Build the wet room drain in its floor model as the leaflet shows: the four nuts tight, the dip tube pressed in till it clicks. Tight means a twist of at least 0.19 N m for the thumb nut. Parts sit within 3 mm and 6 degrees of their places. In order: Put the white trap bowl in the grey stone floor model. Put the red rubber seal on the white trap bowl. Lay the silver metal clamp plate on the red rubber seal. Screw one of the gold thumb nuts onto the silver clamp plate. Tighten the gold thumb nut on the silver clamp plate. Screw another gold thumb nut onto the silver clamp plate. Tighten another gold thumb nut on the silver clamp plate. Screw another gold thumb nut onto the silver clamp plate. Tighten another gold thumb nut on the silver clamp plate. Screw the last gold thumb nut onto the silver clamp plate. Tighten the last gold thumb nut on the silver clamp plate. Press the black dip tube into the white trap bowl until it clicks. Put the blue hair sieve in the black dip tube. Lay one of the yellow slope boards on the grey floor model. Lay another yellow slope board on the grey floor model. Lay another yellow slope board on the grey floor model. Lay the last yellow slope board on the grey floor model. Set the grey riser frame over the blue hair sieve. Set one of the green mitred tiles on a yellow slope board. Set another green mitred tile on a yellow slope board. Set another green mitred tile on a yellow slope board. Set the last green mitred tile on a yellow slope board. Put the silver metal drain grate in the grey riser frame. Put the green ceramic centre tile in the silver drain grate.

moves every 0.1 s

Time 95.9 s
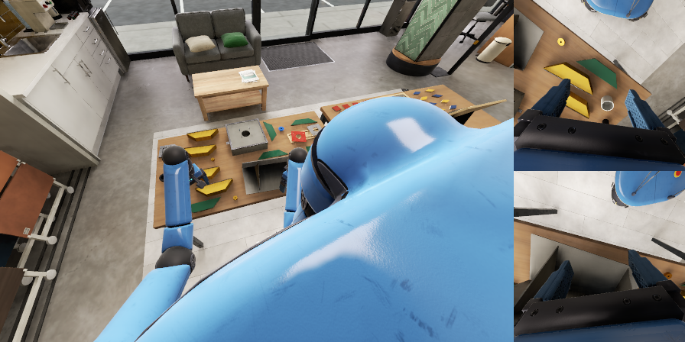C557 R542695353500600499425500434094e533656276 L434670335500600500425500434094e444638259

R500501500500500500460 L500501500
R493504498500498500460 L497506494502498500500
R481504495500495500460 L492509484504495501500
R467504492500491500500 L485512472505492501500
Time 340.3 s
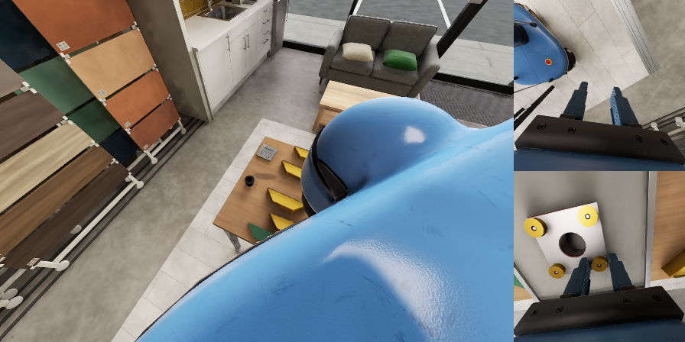C557 R634697367500600500410500544034e574637314 L390710155500600500405500468040e452656206

R500504500500451500500
R500504500500451500500
R500504500500454499500
R500504500500472499500
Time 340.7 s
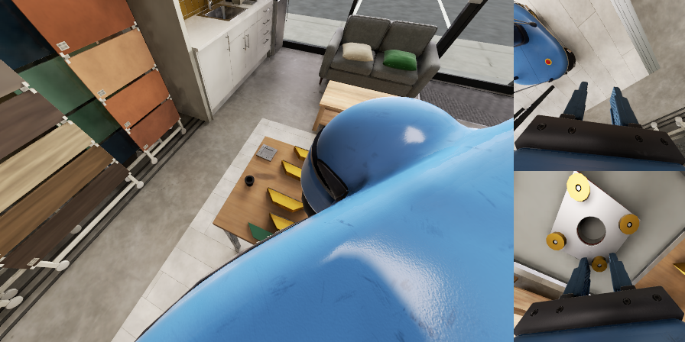C557 R634697367500600500405500470034e574637314 L390710155500600500405500468040e452656206

hold
R500503500500499500500
R500503500500500500466
hold
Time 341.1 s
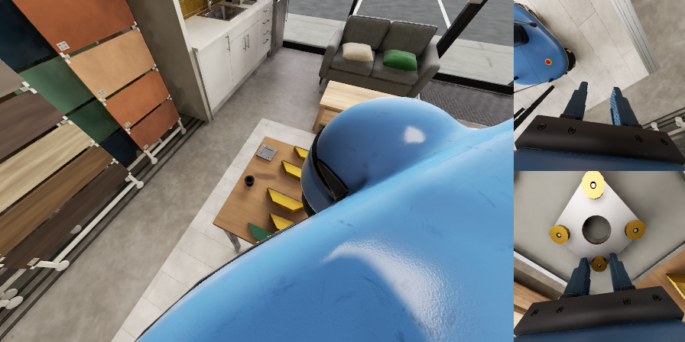C557 R634697367500600500411500455034e574637313 L390710155500600500405500468040e452656206

hold
hold
R500504500500503500500
R500504500500521500500
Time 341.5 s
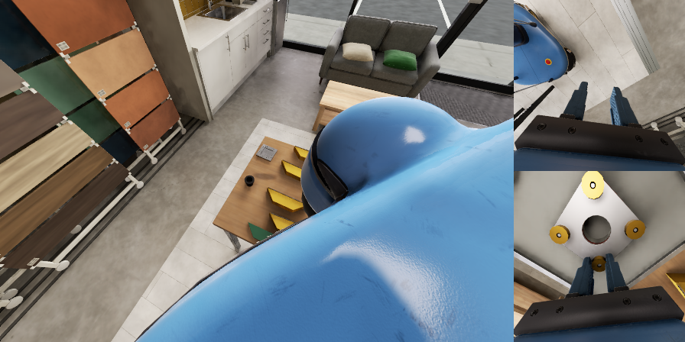C557 R634697367501600500410500456024e574637314 L390710155500600500405500468040e452656206

R500504500500540500500
R500504500500547500500
R500504500500548500500
R500504500500549500500
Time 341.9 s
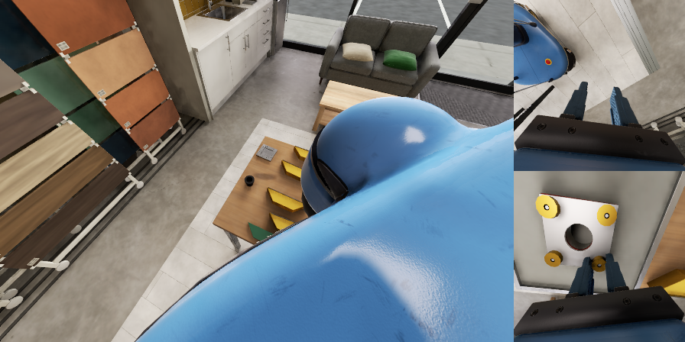C557 R634697367500600500402500522024e574637314 L390710155500600500405500468040e452656206

R500504500500549500500
R500504500501549500500
R500504500501549500500
R500504500500549500500
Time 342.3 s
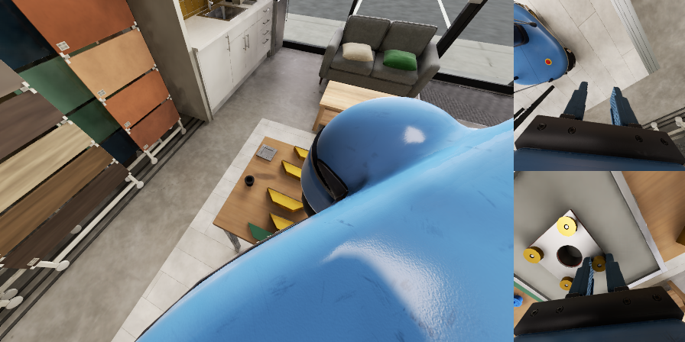C557 R634697367500600500444500583024e574637314 L390710155500600500405500468040e452656206

R500504500500549501500
R500504500501549500500
R500504500501549500500
R500504500500549500500
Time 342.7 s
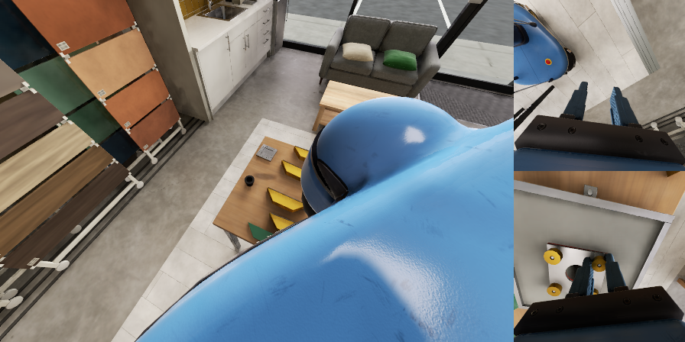C557 R634697367500600500506500600024e574637314 L390710155500600500405500468040e452656206

R500504500500545500500
R500504500500528500500
hold
hold
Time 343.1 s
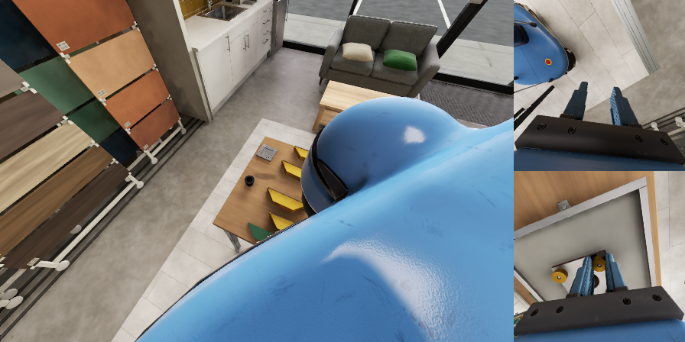C557 R634697367500600500556500583022e574637314 L390710155500600500405500468040e452656206

hold
R500504500501522500500
R500504500501541500500
R500504500500529500500
